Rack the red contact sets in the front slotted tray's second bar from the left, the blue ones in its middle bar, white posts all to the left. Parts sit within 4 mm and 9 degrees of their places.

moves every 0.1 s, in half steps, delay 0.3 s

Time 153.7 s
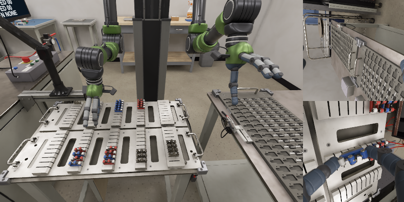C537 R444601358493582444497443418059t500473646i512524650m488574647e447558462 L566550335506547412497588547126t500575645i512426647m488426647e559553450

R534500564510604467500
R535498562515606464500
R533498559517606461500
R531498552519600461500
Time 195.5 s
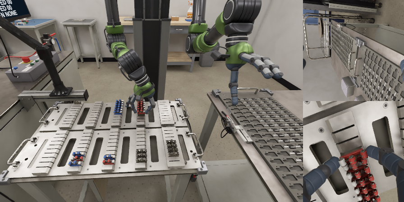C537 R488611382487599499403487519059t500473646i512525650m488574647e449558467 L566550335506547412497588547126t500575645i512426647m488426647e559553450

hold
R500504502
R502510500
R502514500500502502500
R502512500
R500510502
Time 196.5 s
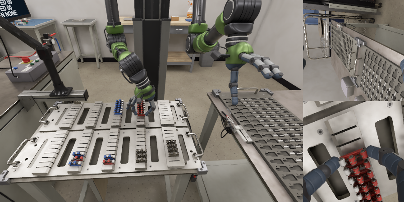C537 R488615382486599499403486519059t500473646i512525650m488574647e449558467 L566550335506547412497588547126t500575645i512426647m488426647e559553450

hold
Rt500493500i500506500
hold
Rt500492500i500506500
Rt500495500i500503499
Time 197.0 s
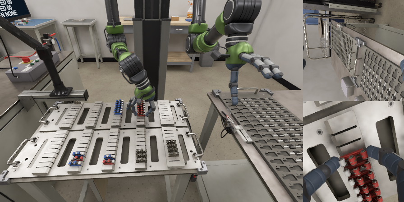C537 R488615382486599499403486519061t500472646i512526650m488574647e449558467 L566550335506547412497588547126t500575645i512426647m488426647e559553450

Rt500498500i500503499
Rt500501500i500502499
Rt500501499i500501499
Ri500500499
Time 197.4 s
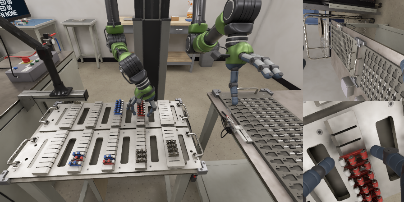C537 R488615382486599499403486519071t500465646i512532649m488574647e449558467 L566550335506547412497588547126t500575645i512426647m488426647e559553450

Ri500500499
Ri500499499
Ri500499499
Ri500499499
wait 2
R500494502
R500486502
R500472502
R498462500
R491458494
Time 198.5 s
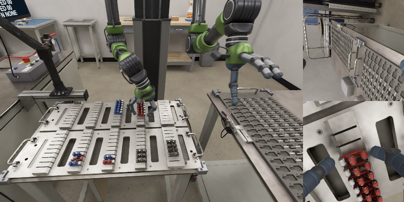C537 R488614382486599499403486519070t500466645i512531647m488574647e449558467 L566550335506547412497588547126t500575645i512426647m488426647e559553450

R481462483
R463472465
R445484446
R428494430
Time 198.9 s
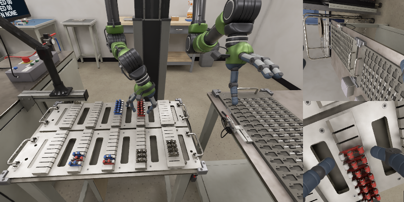C537 R488608381486599499403486519070t500466645i512531647m488574647e450558466 L566550335506547412497588547126t500575645i512426647m488426647e559553450

R417498417500498500500
R410498411
R407498408
R406498410500498502500
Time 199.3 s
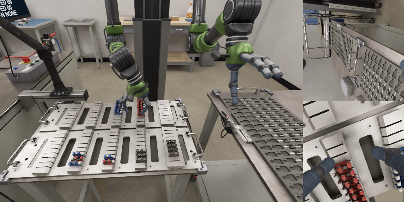C537 R478606371486599499403487519070t500466645i512531647m488574647e450557458 L566550335506547412497588547126t500575645i512426647m488426647e559553450

R408498411
R408496411
R409496409
R408496411
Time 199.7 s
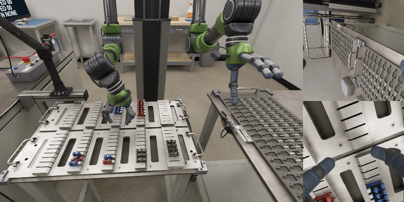C537 R462606356486599499403486518070t500466645i512531647m488574647e448554444 L566550335506547412497588547126t500575645i512426647m488426647e559553450

R413498414
R423498424500498500500
R437502438
R455510456
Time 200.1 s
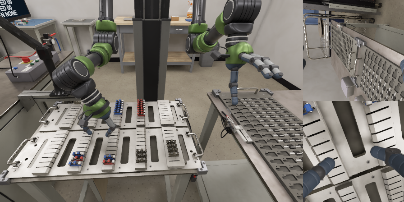C537 R446606340486599499403486518070t500466645i512531647m488574647e442546428 L566550335506547412497588547126t500575645i512426647m488426647e559553450

R470522472
R484534488
R495540497
R500534502
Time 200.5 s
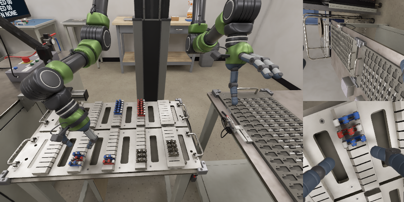C537 R435607329486599500402486517070t500466645i512531647m488574647e438538417 L566550335506547412497588547126t500575645i512426647m488426647e559553450

R501524502
R501512502
hold
hold
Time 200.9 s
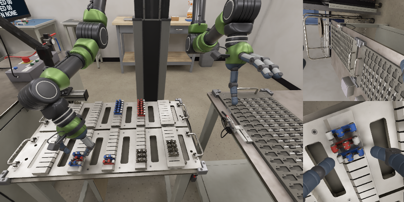C537 R434614328486599500402486517070t500466645i512531647m488574647e437536415 L566550335506547412497588547126t500575645i512426647m488426647e559553450

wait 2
Rt500507500i500495500
Ri500497501
Ri500497501
Ri500497501
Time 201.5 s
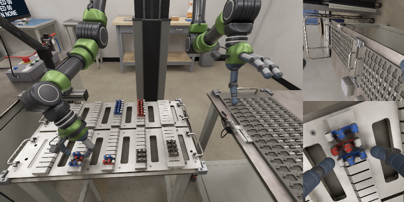C537 R434615328486599499402486517070t500466645i512531647m488574647e437536415 L566550335506547412497588547126t500575645i512426647m488426647e559553450

Ri500497501
Ri500497501
Ri500497501
Rt500501501i500497501
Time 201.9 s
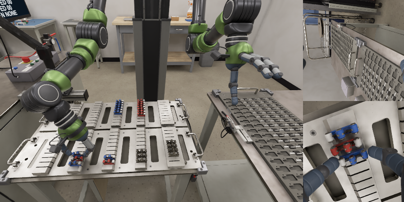C537 R434615328486599499402486517061t500472645i512527648m488574647e437536415 L566550335506547412497588547126t500575645i512426647m488426647e559553450

Rt500502501i500496501
Ri500495500
Rt500503500
Rt500503499
Rt500503498
hold
R500490502
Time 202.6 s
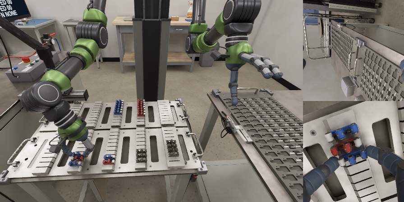C537 R434615328486599499402486517060t500473646i512525650m488574647e437536415 L566550335506547412497588547126t500575645i512426647m488426647e559553450

R500480502
R500464502
R501450504
R505444514
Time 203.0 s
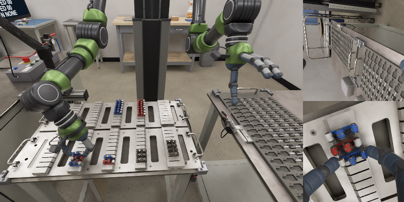C537 R434614328486599499402486517059t500473645i512525650m488574647e437537415 L566550335506547412497588547126t500575645i512426647m488426647e559553450

R512448526
R523464549
R533480569
R544492593500502500500
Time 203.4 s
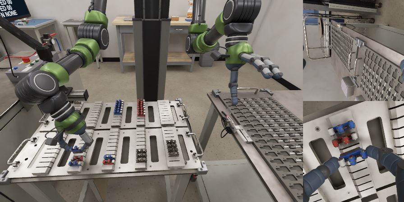C537 R435605329486599499402486517059t500473645i512525650m488574647e438540418 L566550335506547412497588547126t500575645i512426647m488426647e559553450

R550496608
R555498616
R554498618
R555500616502500499500
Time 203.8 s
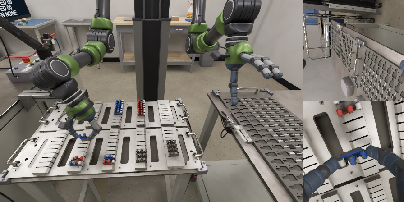C537 R442603343486599499402486517059t500473645i512525650m488574647e442549433 L566550335506547412497588547126t500575645i512426647m488426647e559553450

R553500613
R549500604
R544502593
R535508576500502498500
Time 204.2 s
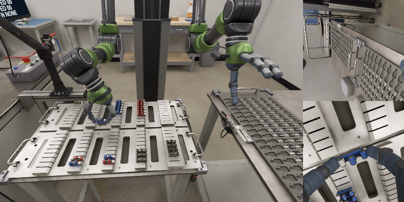C537 R451603363486599499402487518059t500473645i512525650m488574647e445556452 L566550335506547412497588547126t500575645i512426647m488426647e559553450

R527514562
R519522543
R512524529
R507522514
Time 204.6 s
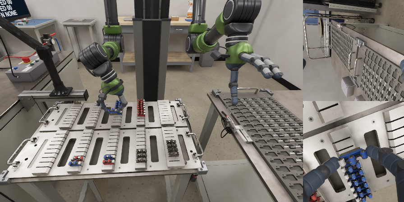C537 R458604377487599499403487518059t500473645i512525650m488574647e447558466 L566550335506547412497588547126t500575645i512426647m488426647e559553450

R503516507
R501508502
hold
hold
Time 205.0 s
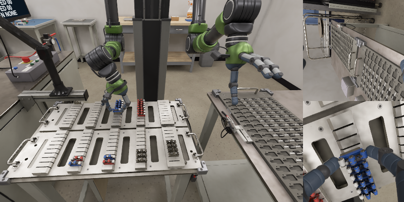C537 R460608380487599499403487518059t500473645i512525650m488574647e447559470 L566550335506547412497588547126t500575645i512426647m488426647e559553450

R500498502
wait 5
R500508500
R500518500
R500518500
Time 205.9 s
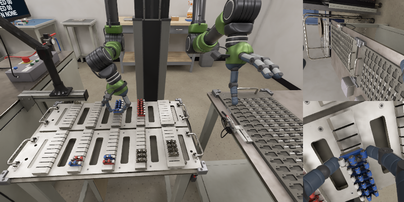C537 R460608380487599499403487518059t500473645i512525650m488574647e447559470 L566550335506547412497588547126t500575645i512426647m488426647e559553450

R500510502
hold
hold
hold
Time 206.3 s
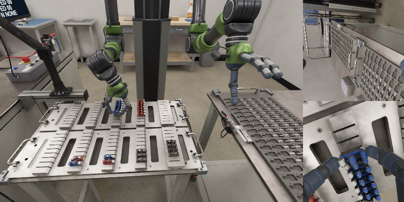C537 R460611380487599500403487518059t500473645i512525650m488574647e447559470 L566550335506547412497588547126t500575645i512426647m488426647e559553450

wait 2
R500502502
R500504502
R500504502
R500502502
hold
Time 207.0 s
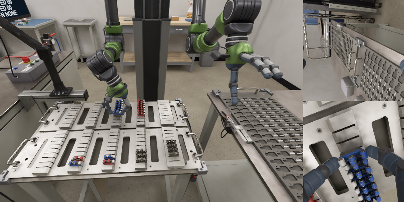C537 R460612380487599499403487518059t500473645i512525650m488574647e447559470 L566550335506547412497588547126t500575645i512426647m488426647e559553450

hold
R500504502500500502500
R500510502499500504500
R501514502499500506500
R501514502500500508500
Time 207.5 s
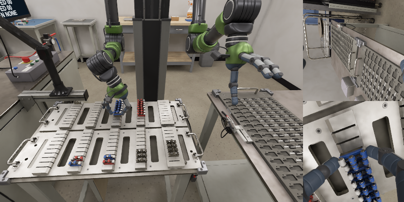C537 R460612380487599499403487518059t500473645i512525650m488574647e447559470 L566550335506547412497588547126t500575645i512426647m488426647e559553450

R502512500
R500508500
hold
hold
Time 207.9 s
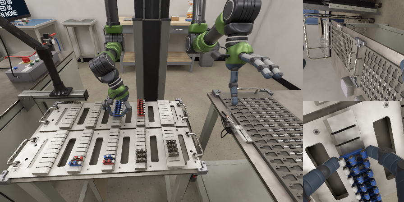C537 R460614380483599499403484518059t500473645i512525650m488574647e447559470 L566550335506547412497588547126t500575645i512426647m488426647e559553450

hold
Rt500492500i500506500
hold
Rt500492500i500506500
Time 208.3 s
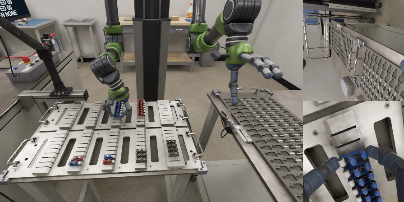C537 R460615380482598499403483518059t500473645i512525650m488574647e447559470 L566550335506547412497588547126t500575645i512426647m488426647e559553450

Rt500496500i500503499
Rt500499500i500503499
Rt500501501i500503499
Ri500502499
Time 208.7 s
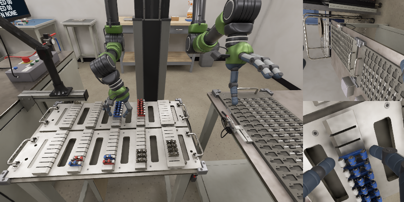C537 R460615380483598499403483518071t500465645i512531650m488574647e447559470 L566550335506547412497588547126t500575645i512426647m488426647e559553450

Rt500501500i500501499
Ri500500499
Ri500499499
Ri500499499
Ri500499499
Ri500499499
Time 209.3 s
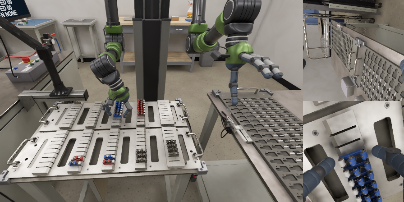C537 R460615380483598499403483518070t500466645i512531647m488574647e447559470 L566550335506547412497588547126t500575645i512426647m488426647e559553450

R500498502
R500492502
R500486502
R500472502
R500460500
R500454490
R502460476
R504472449
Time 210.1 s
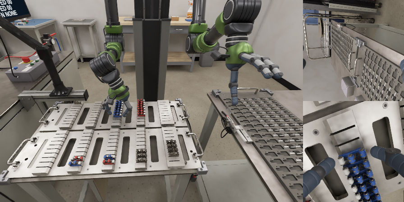C537 R460612380483598499403483518070t500466645i512531647m488574647e447559470 L566550335506547412497588547126t500575645i512426647m488426647e559553450

R506484423500498498500
R506492397
R508496381
R508498370499500498500
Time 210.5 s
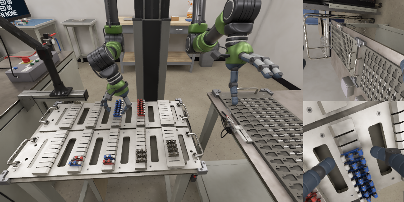C537 R460606375483598499403483518070t500466645i512531647m488574647e447558462 L566550335506547412497588547126t500575645i512426647m488426647e559553450

R508498368499500498500
R508496372
R509496377499498498500
R507498391
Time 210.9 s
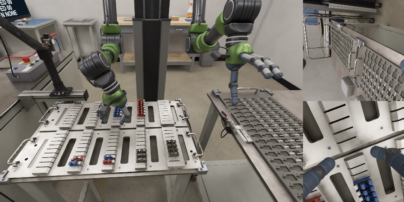C537 R461606354484599500403484518070t500466645i512531647m488574647e448552440 L566550335506547412497588547126t500575645i512426647m488426647e559553450

R505502409
R503510437
R501522459
R500534482
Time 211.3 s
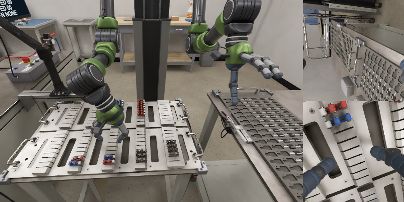C537 R462606333485599500403485517070t500466645i512531647m488574647e449541420 L566550335506547412497588547126t500575645i512426647m488426647e559553450

R501540494
R500534500
R500524502
R500512502
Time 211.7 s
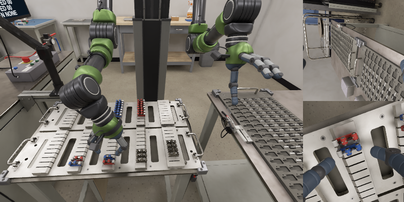C537 R463611325485599500403485517070t500466645i512531647m488574647e450536413 L566550335506547412497588547126t500575645i512426647m488426647e559553450

hold
hold
hold
Rt500507500i500497501
